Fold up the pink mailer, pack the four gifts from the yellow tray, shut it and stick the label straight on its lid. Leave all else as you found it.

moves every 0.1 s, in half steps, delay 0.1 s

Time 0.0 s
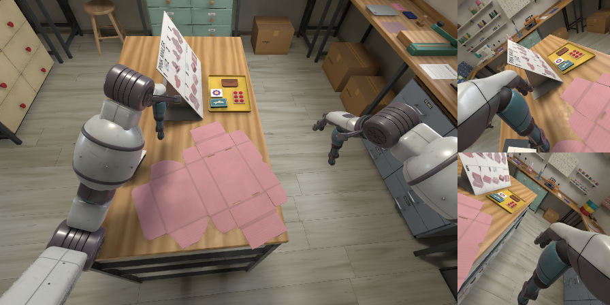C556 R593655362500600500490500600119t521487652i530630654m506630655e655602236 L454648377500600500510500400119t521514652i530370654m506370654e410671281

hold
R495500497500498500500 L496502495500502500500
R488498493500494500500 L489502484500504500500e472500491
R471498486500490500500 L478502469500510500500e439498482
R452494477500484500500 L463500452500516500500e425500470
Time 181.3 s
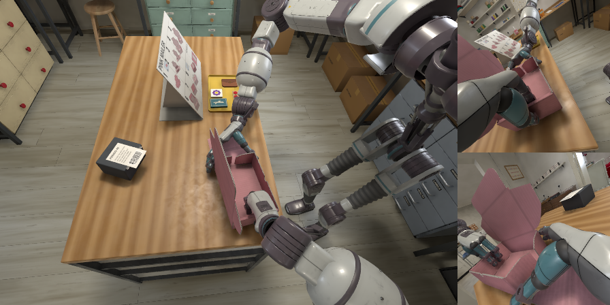C556 R519688359530541414408490463119t534477649i534661636m506662646e563620510 L535684308498600506531507405018t516461655i528424658m504422659e635644219

Ri501502498 L502498499513500504500t504471491
Ri501503498 L501498498513500504500t504471491
Ri502502498 L499498498510500503500
Ri501499501 L499500498506500502500
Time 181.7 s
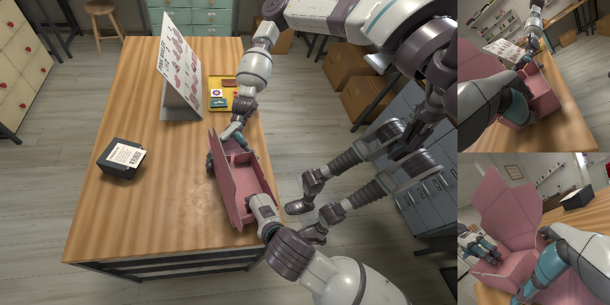C556 R519688359530541414408490463119t533477648i534663634m506662646e563619510 L536683307495599516531517406017t517457654i528421658m504420660e639644217

Ri501496503
Ri501494505
Ri500493505
Ri500493505
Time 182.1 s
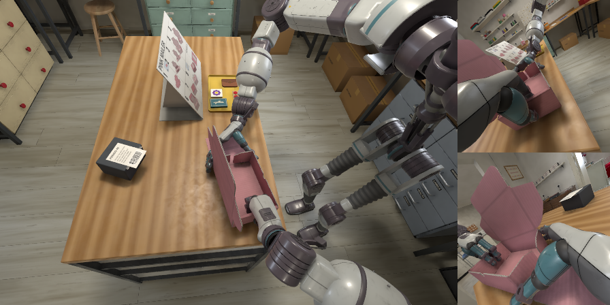C556 R519688360530541414408490463119t533476648i534662635m506662646e563620510 L535683307495598518531519407015t517455654i528421658m504420660e640645217

hold
Ri500497503
Ri500498502 L499500502
Ri501499501
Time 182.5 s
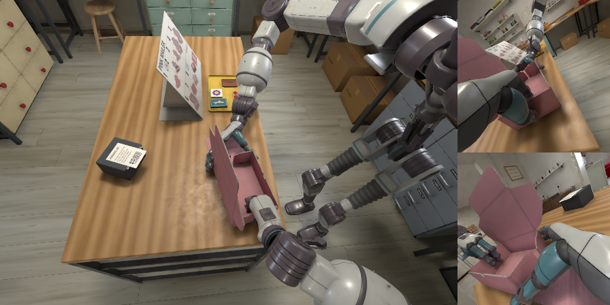C556 R519688360529541414407490464119t533476648i534659637m506662646e563620510 L536683307495598518531519407014t517455654i528421658m504420660e640645217

Lt505493498i501516496m501515494
Lt506480494i501525493m502519492
Lt507466486i500531488m502521490
Lt507456480i499530487m502518491
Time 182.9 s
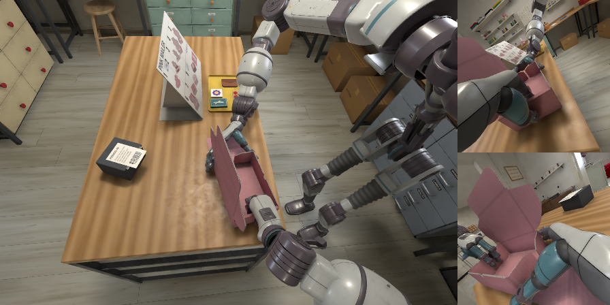C556 R519688360529541414407490464119t533476648i535660637m506662646e564620510 L536683307495598518531519407011t518458655i530427657m505426658e640645217

Lt507458481i499523489m501511494
Lt506461483
hold
hold
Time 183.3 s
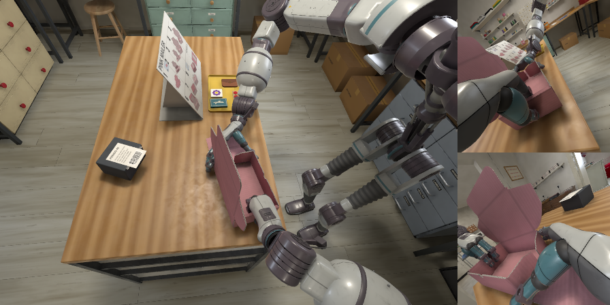C556 R519688360529541414407490464119t533475648i534660637m506662646e564620510 L535683307495598518531519407003t520455654i532432656m506431656e640645217

L499500504494502498500
L498502506489502497500
L500504508485502495500
L500506508483500495500t505460482m500511495
L500506508483500495500
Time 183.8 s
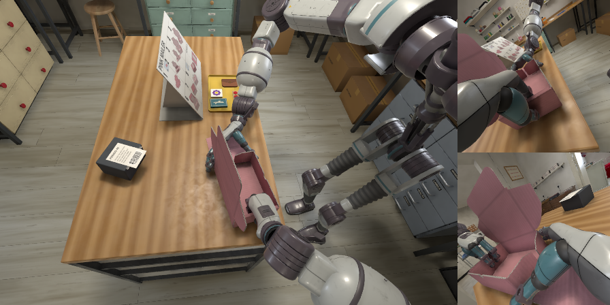C556 R519688360530541414407490464119t533475648i534660637m506662646e563620510 L535684307497599512531512406003t520455654i532432655m506431655e637644218

L498508506483500495500
L499508504485502495500
L499510504487502496500
Li497523490m501509497
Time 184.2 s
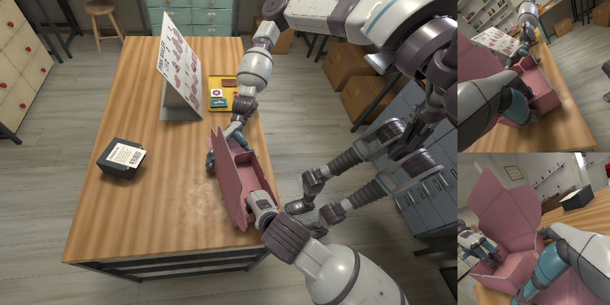C556 R519688360530541414408490463119t533475648i534659638m506662646e563620510 L536685308500600500531500405003t520456654i532433655m505432655e632643219

L500510500496500499500
hold
hold
R498496506i500502498 L498506499t504468487i500517493m500507497
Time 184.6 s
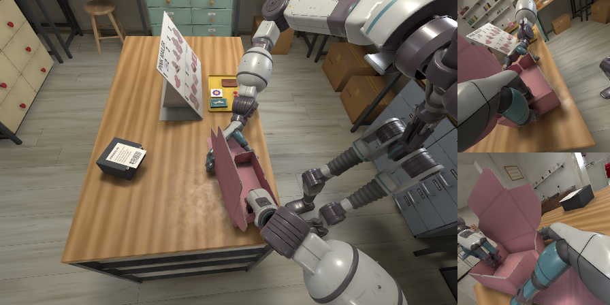C556 R519688360530541414408490463119t533475648i534660637m506662646e563620510 L536685308500600497531497405003t519456654i529433655m506432656e631643219

R495492517t500501500i500501499 L500502500t501489497i500506498m500502499
R490482534t500499500 Lt500501500i499500500m501500500
R488476547t498499499i500499500m500498500 Li499499500m500499500
R486470554t494498499i498492505m500489502 Lm500499500
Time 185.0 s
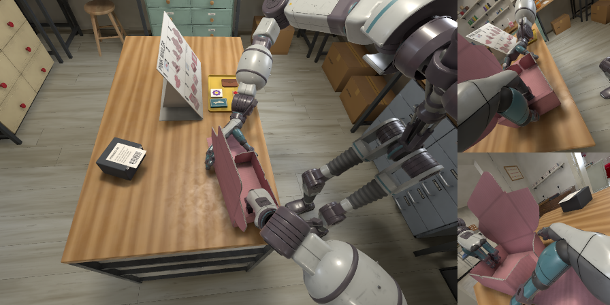C556 R518687363530541414408490463119t533476648i534658639m506662646e564616512 L536684308501600497531497405005t519457655i529432656m506431656e631643219

R485472556t492499498i497495503m500491501 Lt500500499i500499500m500499500
R484472554500496506500t492496496i497499499m500494498 Lt500502499i500497499m500497499
R486474548500492513500t494495495i499505495m500496496 Lt501504499i501492499m500494499
R486474546501488519500t497492494i499505494m500500494 Lt502506499i501489499m500492499
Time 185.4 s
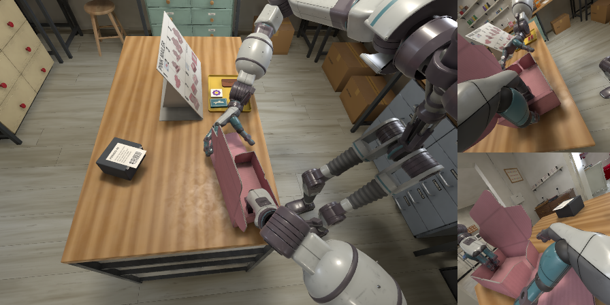C556 R515681374530542414408488463119t525473646i531647645m506652647e567606517 L536685308501600497531497405009t519459654i529430655m506429656e630643219

R487476544502486521500t499491493i500506492m500504492 Lt502507500i501491500m500491500
R487474544501484525500t499490491i500510490m500508491 Lt502503500m500495500
R488474540501484525500t499491491i500508491m500509491 Li500499500
R489476538501484525500t500494493m500506493
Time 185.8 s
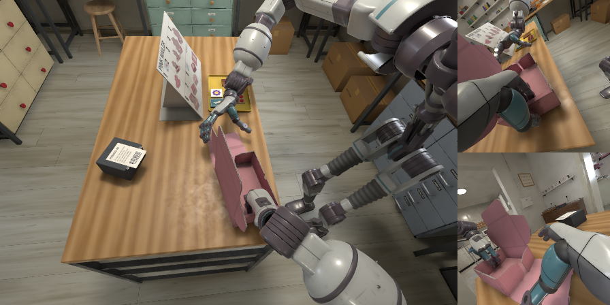C556 R513676383530547417414475455119t522462637i530656636m506654638e569599520 L536685308501600497531497405026t521466653i530419655m506419655e630643219

R489478536501486523500
R491482529501488519500
R494488519500492513500
R497494510500494506500
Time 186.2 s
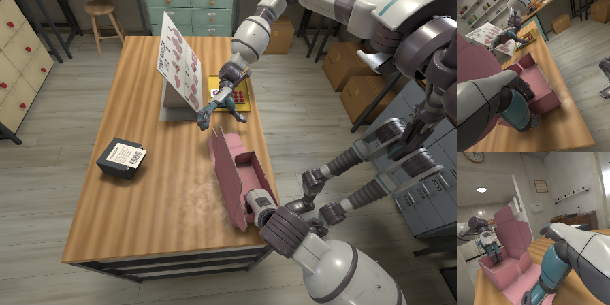C556 R511672391530552420424462447119t521456630i530660631m506660631e572596522 L536685308501600497531497405026t521465653i530419655m506419655e630643219

R499498504
hold
hold
R499498502499500502500t500504503i500495504m500497504 L502500494504502501500t500496500i500503500m500504500
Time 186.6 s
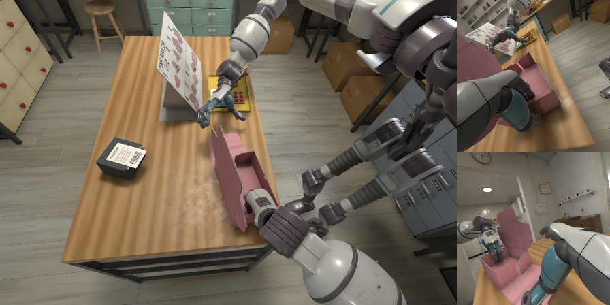C556 R510671392530553421427460445119t521456630i530660631m506660631e572595522 L536685308501600497531497405026t521465653i530419655m506419655e630643219

R499498504501498504500t500505504i500494505m500495505 L503500490508502502500t500494500i500505500m500506500
R497498510500496508500t500505504i500494505 L503500490i500505500m500506500
R495498511501494511500t500504505i500495505m500495505 Lt500495500i500505500m500506500
R493498515500492515500t500503505i500496504m500496504 Lt500496500i500505500m500506500
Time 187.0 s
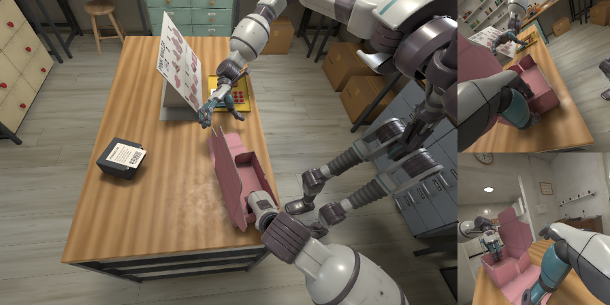C556 R510671393530554421429458444119t521461634i530654635m506656635e573595522 L536685307500600500530500405016t521460653i530423655m506424655e633643218

R493496517501490517500t500503504i500495504m500496504 Lt500496500i500505500m500500499
R494498519501490519500t500504503i500495504m500495504 Lt500495500i500505500
R494496519501490519500i500495504m500495504e496492499 Lt500501500i500505500
R494498519501488519500t500503502i500496504m500495504 L501502498502500501500t500495498i500503498m500503499
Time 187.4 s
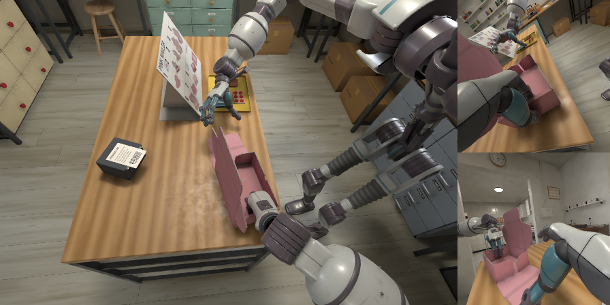C556 R509670396528558423437450440119t521465640i530648641m506650641e573595522 L536685307500600500530500405008t522456654i530429655m506427654e633643218

R492496519501488519500t500502501i500495504m500495504 L501502498504502501500t501486495i500509496m500507498
R492498519501488517500t500502501i500494504m499495504 L499500496506500502500t502477492i500513494m500509497
R493498517501490517500t500503501i500494504m499495504 L501500496510500503500t502478492i499514495
R493498517501490519500t500504502i500495503m500495503 L504500495511500503500
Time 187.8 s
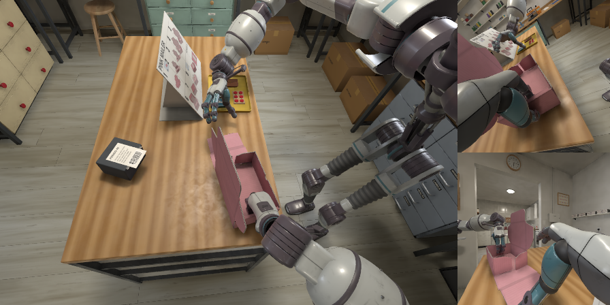C556 R507670400526562426449443435119t521469642i530642646m506644646e573594522 L536685306499600502530503405004t522454653i530430654m506429654e634643218

R495498517501490519500t500504502i500495503m500495503 L504500495511500503500i499514494m501507497
R492498519501488519500t500504503i500495503m500495503 L502500492511500503500e521496494
R492498521503488518500t500504503i500495503m500496503 L502502492511500503500
R494498519501488517500t500504503i500495503m500495503 L502502492511500503500
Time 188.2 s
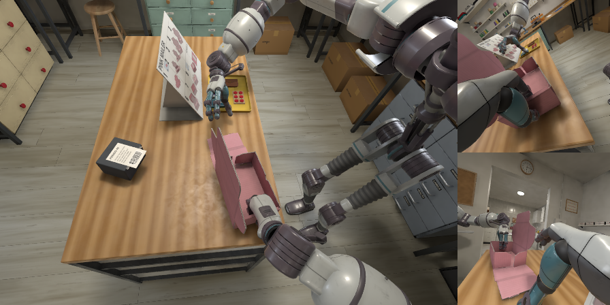C556 R506670404522565428462438432119t521474645i530636650m506637651e572594522 L537685306497599510530511405004t521454652i529430654m506429654e638644217

R496500520501490519500t500504503i500495503m500495503 L502502494511500503500
R497500518501490519500t500505503i500494502m500495502 L501500496510500503500
R495502515501490519500t500506503i500495502m500495501 L501500498508500502500
R495508511501488519500t500507503i500498501m500495500 L501500498506500502500
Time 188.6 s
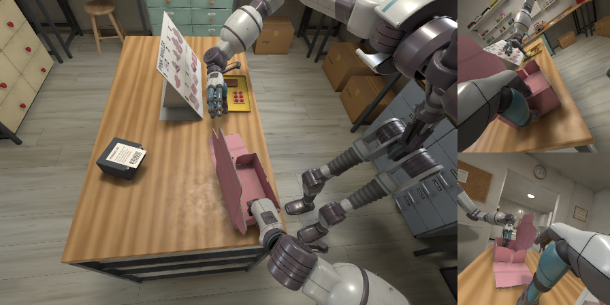C556 R505669408519569430476434429119t521479649i530629654m506631654e573593522 L537685305494598517529518406004t521453652i530430654m506429654e642644216

R496518505503488518500i500496500m500495500
R499526498503488518500t500505502i500495500m500495500
R501532490501490519500i500498499m500494500
R500538485501490519500t500503501i500503498m500495500
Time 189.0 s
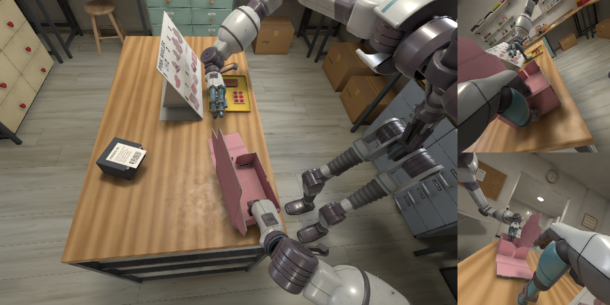C556 R504673409515572432490433427115t521486652i530620656m506625654e570594521 L537685304494598519529520407004t521453652i530429654m506428654e643644216

R501542484501490517500t500503501i500505498m500495500 Lt503481493i500515494m500509496
R500540485502490515500t500504501i500505498m500495500
R500534487500492515500t500506500i500510497m500495500
R501536490499494510500m500495500
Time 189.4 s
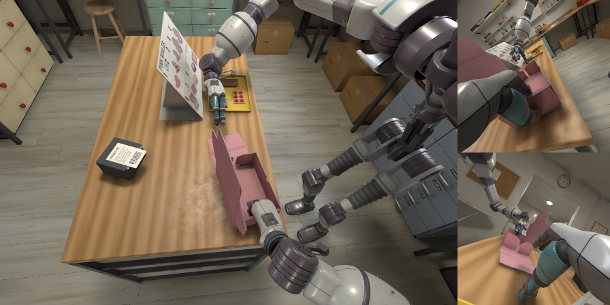C556 R504679407511574434504433426105t524492654i529618657m506618654e566596518 L537685304494598519529520407004t522453652i530429654m506429654e643644216

R501536490496496507500t496502499m500495500
Rt496500499m500495500
R500524492t496500499m500495500
Rt496501499m500495500
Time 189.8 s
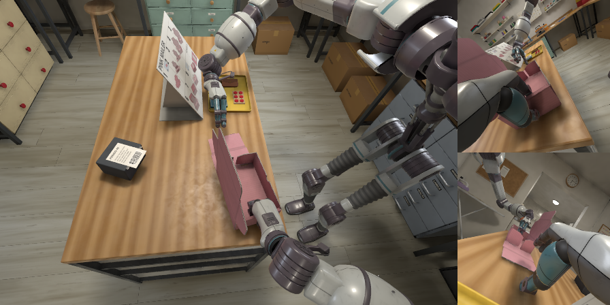C556 R504681407509577436509436424091t526506654i529623655m506611654e565597517 L537685305494598519529520407004t522453652i530429654m506429654e643644216

Rt496501499m500495500
Rt497502500m500495500
Rt497503500m500495500
Rm500495500
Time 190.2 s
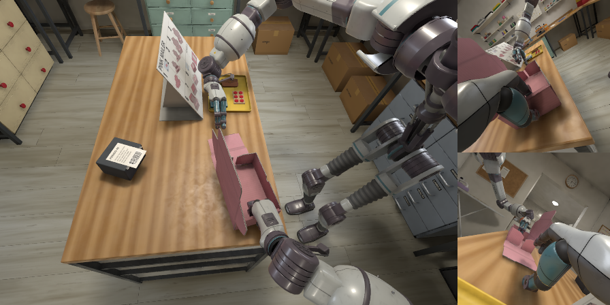C556 R503683406509576435510435425078t523515653i529624655m506605654e564598516 L537685304494598519529520407004t522453652i530429654m506429654e643644216

Rt499501500m500495500
Rt499501500m500495500
Rt499501500m500495500
Rt499501500m500495500 Lt503482493m501510495
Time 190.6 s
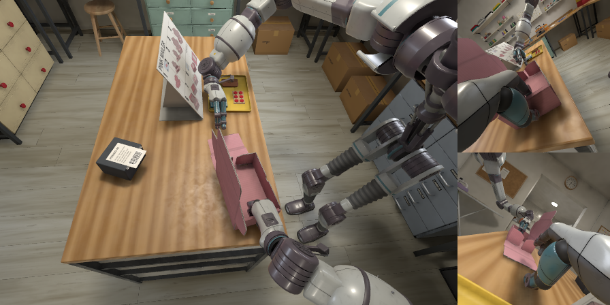C556 R504684405509575434510434426071t522520653i529624655m506598654e564598516 L537685304494598519529520407004t522453652i530429654m506429654e643644216

Rt500501500m500495500
Rt500501500m500495500
Rt500501500m500495500
Rt500502500m500495500
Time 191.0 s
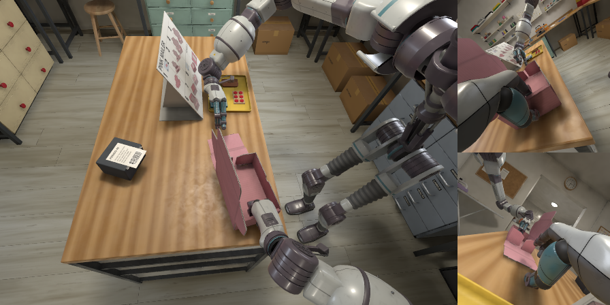C556 R504684405509574434510433426066t521521653i529624655m506592654e564598516 L537685304494598519529520407004t522453652i530430654m506429654e643644216

Rm500495500
Rm500495500
Rt500501500m500495500
Rt500502500m500495500
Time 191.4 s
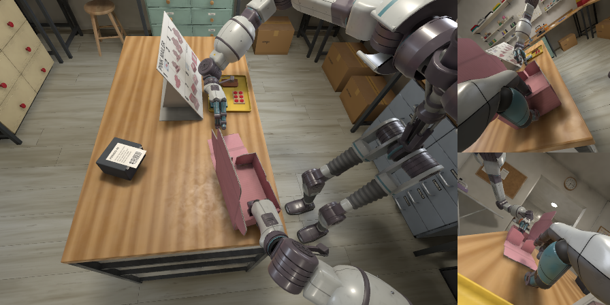C556 R504684405509574434510433426061t522523653i529624655m506585654e564598516 L537685304494598519529520407004t522453652i530430654m506429654e643644216

Rm500495500
Rm500495500
Rt500502500m500495500
Rm500495500
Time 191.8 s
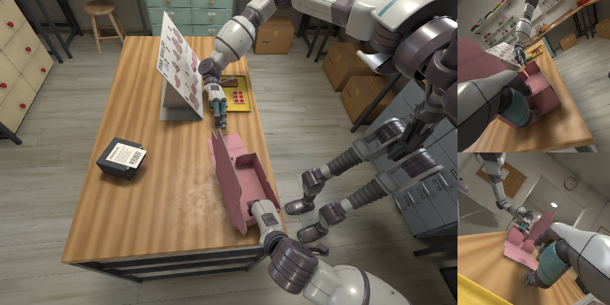C556 R504684405509574434510433426056t522524653i529624655m506579654e564598516 L537685304494598519529520407004t522453652i530430654m506429654e643644216

Rt500502500m500495500
Rm500495500
Rt500502500
hold
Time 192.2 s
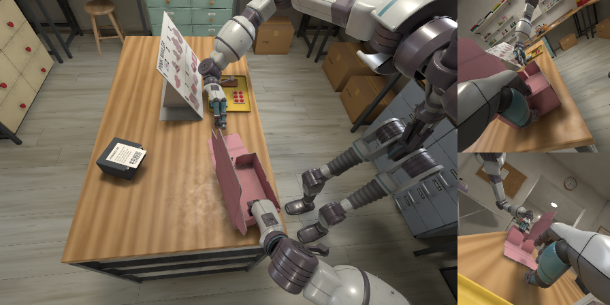C556 R504684405509574434510433426051t522526653i529624655m506572654e564598516 L537685304494598519529520407004t522453652i530430654m506429654e643644216

Rt500502500
Rt500502500
Rt500502500
Rt500502500m500498500
R502496501t500502500m500495500 L500504500
R502492501t500502500 L500506500t503482494m500511494
R502490501500502500500t500502500m500496500 L502508501
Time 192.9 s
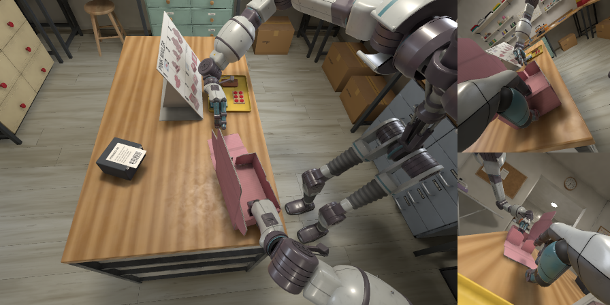C556 R504684405509574434510433426046t522530653i529624655m506569655e564598516 L537685304494598519529520407004t522453652i530430654m506429654e643644216

R502490501 L500510500
R504490501t499502500 L500510500
R502492501
R500496500t500502500
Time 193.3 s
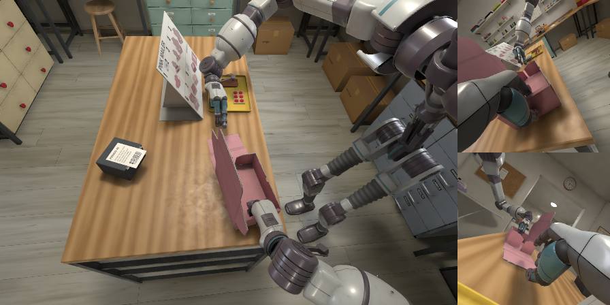C556 R505682405508574434509433426042t522532653i529624655m506565655e566598517 L537685304493598519529521407003t522453652i530430654m505429653e643644216

Rt500502500
Rt500502500 L501510498504500499500
Rt500502500 L501510496506500500500
Rt500502500 L502510494508500502500
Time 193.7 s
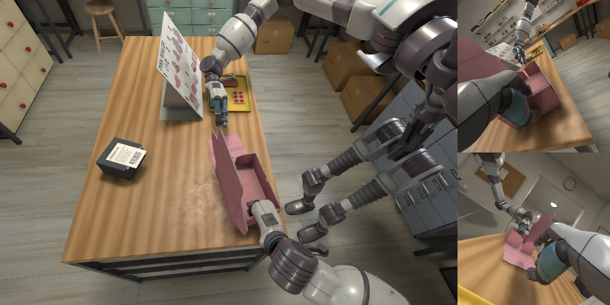C556 R505681406508574434509433426039t521534653i529624655m506565655e566597517 L537685304493598520529521407003t522453652i530430654m505429653e643645216

Rt500502500 L502508494508500502500
L502508494508500502500
Rt500502500 L502510494510500503500
L502510494510500503500
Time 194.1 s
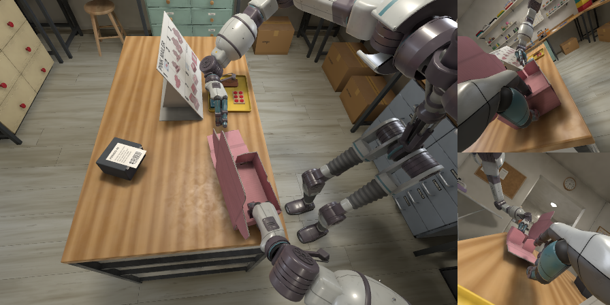C556 R505681406508574434509433426037t522537653i529624655m506565655e566597517 L537685304492596525528526408003t522453652i530430654m505429653e645645216

Rt500502500 L502508492510500501500
L500508492508500500500
Rt500502500 L500508494506498500500
L501508498504498501500
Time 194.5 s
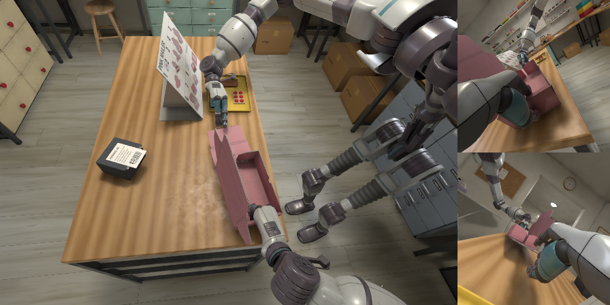C556 R505681406508574434509433426035t522539653i529624655m506565655e566597517 L537685303490595531528533410003t522454652i530430654m505429653e648647217

Rt499502500 L501508498504500501500
hold
Rt500502500
hold
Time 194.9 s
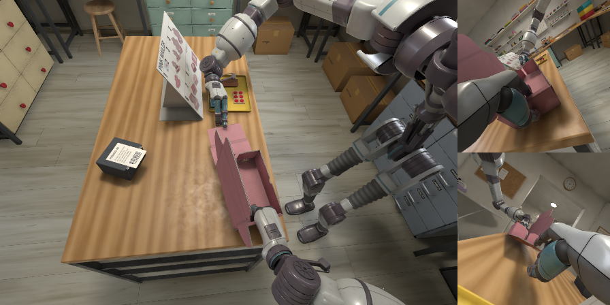C556 R505681406508574434509433426033t521541653i529624655m506565655e566597517 L537685303489594534528535411003t522454652i530430654m505429653e649647217

Rt500502500
hold
Rt500502500 Lt502483494i499515494
hold
Rt500502500
Ri501506498m500506500
hold
Ri501489503m500506500
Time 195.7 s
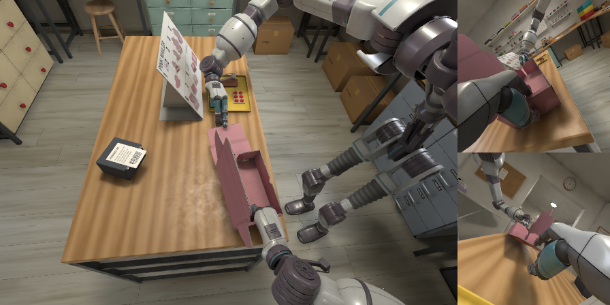C556 R505681406508574434509433426031t522545653i530625655m506568654e566597517 L537685303489594534528535411003t522454652i530430654m505430653e649647217

Ri502487503m500504500
Ri502487503
Ri501487502
Ri499487501
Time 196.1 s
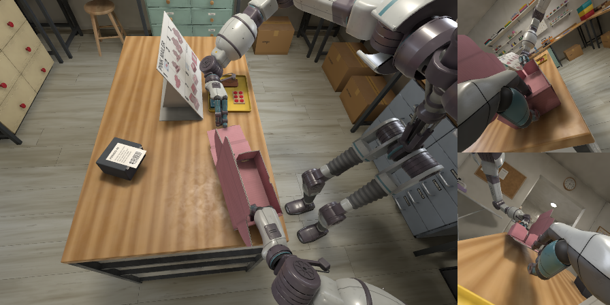C556 R505681406508574434509433426025t522545653i532609659m506573654e566597517 L537685303489594534528535411003t522454652i530430654m505429653e649647217

Ri499487501
Ri499487500
Ri500490500
hold
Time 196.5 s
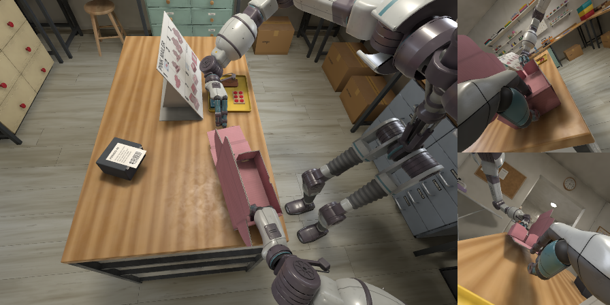C556 R505681406508574434509433426016t522545653i531592660m506573654e566597517 L537685303489594534528535411003t522454652i530430654m505430653e649647217

hold
R500510492i500501500
R503522484i500502500
R504528478500498500500i500503500e480508484
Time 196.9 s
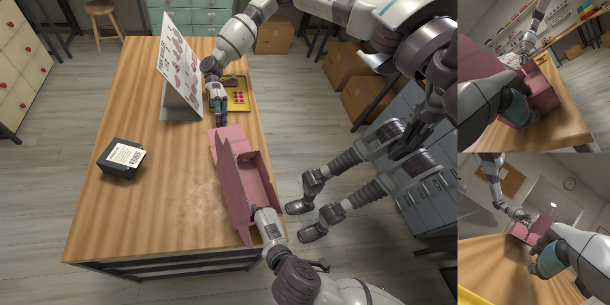C556 R505682405508574434509433426015t522545653i531588660m506573654e566598517 L537685303489594534528535411003t522454652i530430654m505430653e649647217

R504526478e480506484 Lt502483495m501511494
R504516478i500504500
R508510479
R506502479
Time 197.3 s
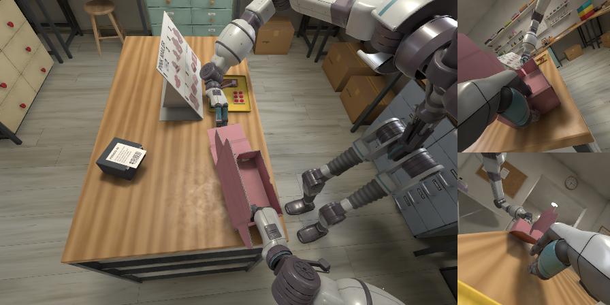C556 R506687400509574434510433426015t522545653i531588659m506573654e562599514 L537685302490594534528535411004t522454653i530430654m506430653e649647217

R506500481i500504500
R503496482496500499500 L499506502498500499500
R505490483494500498500m499501500 L499506504494500498500
R506488481494498498500m499502501 L498506508492500498500
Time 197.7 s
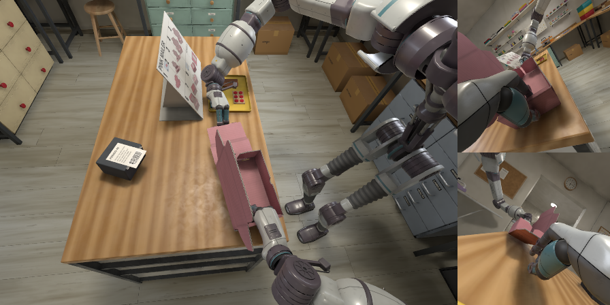C556 R507686397509573432509431428014t522545653i530588659m506572654e562600514 L537685302490594533528534410004t522455653i530431654m506430653e649647217

R508486479494498500500m499504501 L497506510492500498500
R509486478496498501500m500505501 L497506510492500498500
R508484479496498499500m501504501 L498506508492500498500
R507480483496500499500 L498506508492500498500
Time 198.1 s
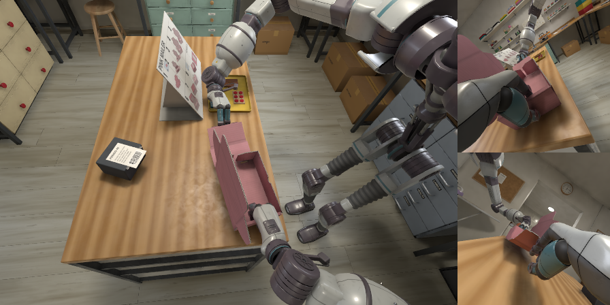C556 R508682394509569429509428431016t522545653i530588659m505575655e561601514 L537685303491596527528528408004t522455653i530431654m506431652e647646217

R507478485494500500500m502499500 L498506508492500498500
R504478487494500500500m501496499 L498506508492500498500
R502480486494498500500m501494498 L498506508495500496500
R503484484494498498500m500494498 L498508508497500497500
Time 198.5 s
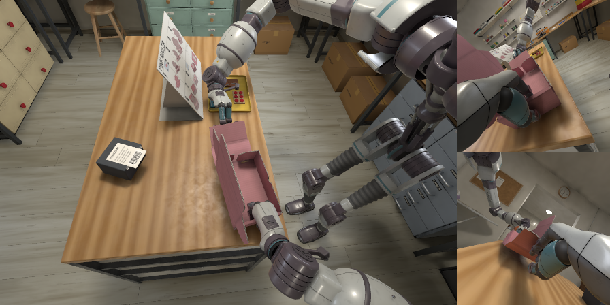C556 R509678391510566426508425434014t522545653i530588659m507573654e562601514 L537685304493597522529523407004t522455653i530432654m506431652e644645217

R504486478494500498500m499496499 L498508506498500499500
R505486476494500498500m498501501 Lt502480493m501509496
R504486478494500500500m497506502
R506488479494500500500i500506500m497510503
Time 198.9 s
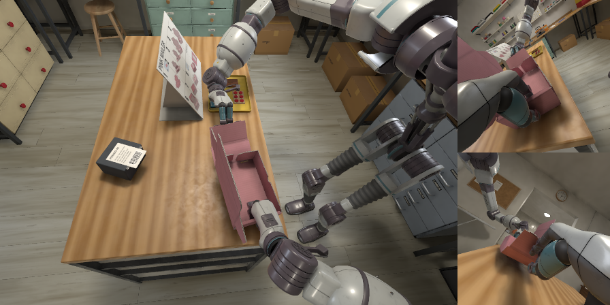C556 R510674387511563423508422438012t522545653i530588659m505569654e561601513 L537685304493598520529521407004t522455653i530432654m506431652e643645217

R508488479494500500500m499509502
R505492485m502507501
Rm503501499
Rm503495498 Li499511496m500507497
